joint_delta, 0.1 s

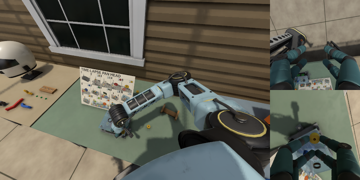R joints 67 36 -99 121 -124 79 164, 345 -70 89, 11 3 -99, -28 96 0, 18, tips 19 -18 131, 19 16 130, -19 6 127, -19 -6 127. L joints 96 120 -68 126 -75 113 44, 235 472 371, 0 0 -100, 82 57 0, 40, tips 19 28 131, 19 -28 131, -19 -28 131, -19 27 131. Torso joints 796. Base. Head -30 48. Camera 119 -38 675, 58 -34 -74, -50 -87 0

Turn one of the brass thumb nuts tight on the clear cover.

R527501475499524458269504t500497500i500503500m500503500r500497500 L500500500500500500500501t500500500i500500500m500500500r500501500 B500500500
